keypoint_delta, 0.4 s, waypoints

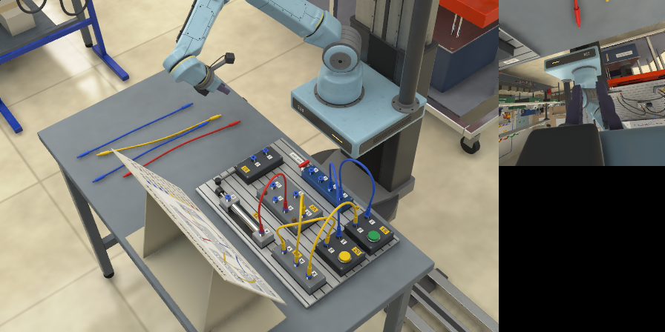R -138 1234 1423, 53 78 33, -53 0 85, 20. Base. Camera 1398, -4 74 67, 100 5 0

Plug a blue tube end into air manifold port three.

R372555576518479515517478515 B500500500
